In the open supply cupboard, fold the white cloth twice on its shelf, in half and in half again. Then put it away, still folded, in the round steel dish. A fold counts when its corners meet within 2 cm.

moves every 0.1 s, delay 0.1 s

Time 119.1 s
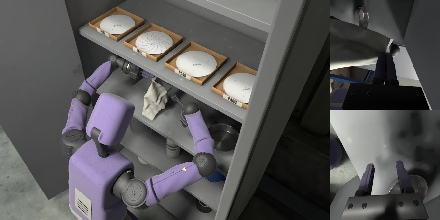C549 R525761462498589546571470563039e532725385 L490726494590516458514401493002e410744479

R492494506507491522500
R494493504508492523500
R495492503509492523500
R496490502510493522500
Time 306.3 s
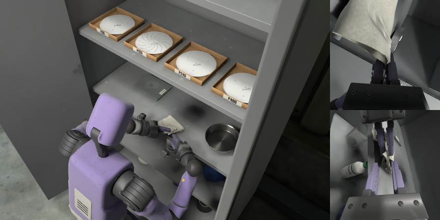C549 R509771448460517590531410531022e503797368 L506772457592537513534409522006e415778468

R495500505503502501500
R496500505
R497500504501501500500
R498500504501501500500
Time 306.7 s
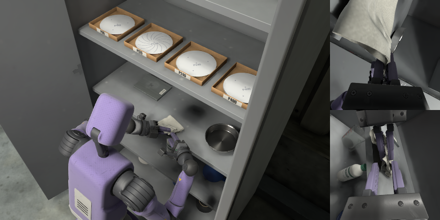C549 R507771451462514592532409527022e500798369 L506772457592537513534409522006e415778468

R498500504
R498500503
hold
R499499500
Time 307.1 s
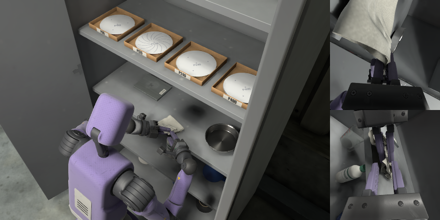C549 R506772452463513592533409526022e499798371 L506772457592537513534409522006e415778468

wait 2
R499499500
R499499502
R500499502
R500499502501500500500
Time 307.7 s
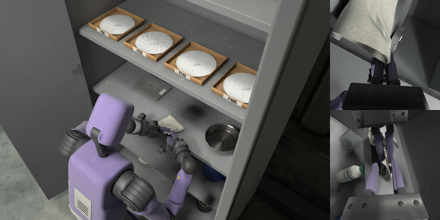C549 R506772453463513592533409526022e499798371 L506772457592537513534409522006e415778468

hold
hold
hold
R499500499500500500497
hold
